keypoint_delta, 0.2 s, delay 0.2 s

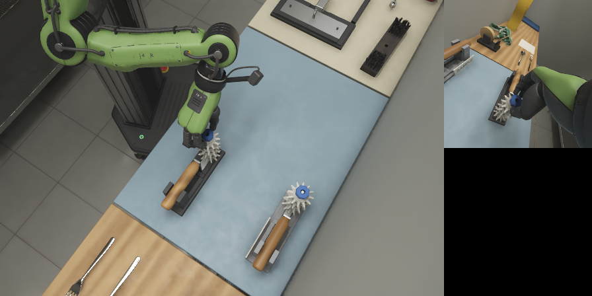R -46 767 331, 8 100 -1, -61 4 -79, 30, tips 14 24 124, 24 69 125, 6 70 125, -10 42 57. Base. Camera 916, -1 93 36, 100 1 0

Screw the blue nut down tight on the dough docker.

R500499497497499517504500492t500496500i500505500m500504501r500498508 B500500500
